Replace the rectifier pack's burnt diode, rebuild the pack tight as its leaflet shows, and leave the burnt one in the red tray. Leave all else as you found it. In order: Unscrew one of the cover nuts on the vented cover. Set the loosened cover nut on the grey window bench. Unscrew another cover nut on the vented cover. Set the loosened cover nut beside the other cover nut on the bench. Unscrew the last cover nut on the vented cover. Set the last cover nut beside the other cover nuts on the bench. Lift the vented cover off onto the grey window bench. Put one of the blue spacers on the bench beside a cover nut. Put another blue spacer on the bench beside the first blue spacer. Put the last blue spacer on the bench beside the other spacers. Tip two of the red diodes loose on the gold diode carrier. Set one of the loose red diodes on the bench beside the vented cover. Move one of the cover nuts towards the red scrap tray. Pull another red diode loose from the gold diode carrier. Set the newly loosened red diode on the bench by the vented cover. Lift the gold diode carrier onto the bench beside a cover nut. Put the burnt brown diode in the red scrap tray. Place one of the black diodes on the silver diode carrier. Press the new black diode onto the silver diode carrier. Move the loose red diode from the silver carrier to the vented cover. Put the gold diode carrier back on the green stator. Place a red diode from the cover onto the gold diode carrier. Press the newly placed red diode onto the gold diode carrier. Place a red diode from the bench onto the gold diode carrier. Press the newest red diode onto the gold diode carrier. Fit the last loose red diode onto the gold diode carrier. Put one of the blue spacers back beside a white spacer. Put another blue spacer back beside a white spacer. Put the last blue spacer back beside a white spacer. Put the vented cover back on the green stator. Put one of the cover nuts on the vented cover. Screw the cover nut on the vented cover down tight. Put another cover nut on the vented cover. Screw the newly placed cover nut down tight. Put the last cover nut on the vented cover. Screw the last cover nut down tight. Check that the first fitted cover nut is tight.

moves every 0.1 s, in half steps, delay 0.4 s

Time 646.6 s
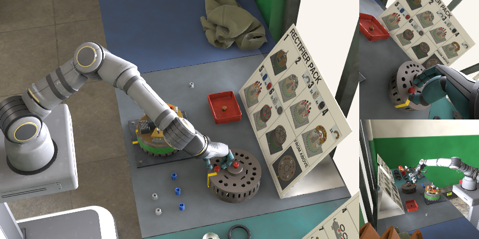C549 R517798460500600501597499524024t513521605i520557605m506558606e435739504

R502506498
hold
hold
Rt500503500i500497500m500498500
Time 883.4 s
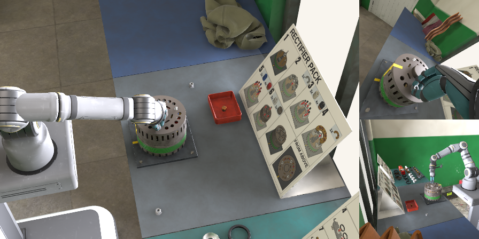C549 R476786488499600501535499594004t512532604i521548605m505550604e396717444

R502498502500552500500t501515494i499494498
R500498502500554500500t500514495m500495498
R500498502500554500500t501514495i498495498m500496498
R502498502500554500500t502513495
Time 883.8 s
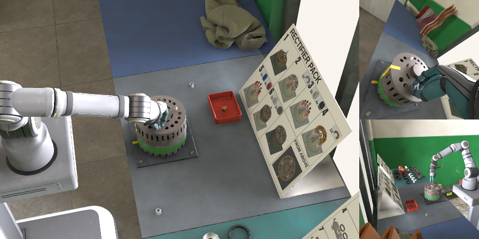C549 R476786488499600501549500587004t513532604i520549605m504548604e394715446

R502500502500546500500t502512495i498496498m501496498
R502500502500534500500t502511496
R502500502500520502500t501512495
Rt501516494i498493498m500494498
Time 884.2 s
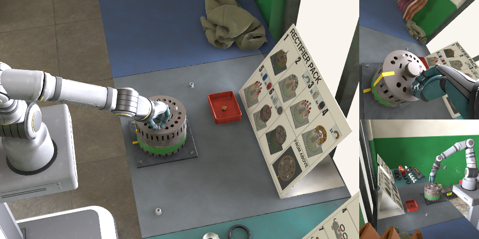C549 R476786488500600501575500566004t513532604i521549605m504548604e387709456

Rt501519492i498492497m500493497
Rt502520491i498491497
Rt501519492i498492497
R502500502500502500500t501518493m500494497
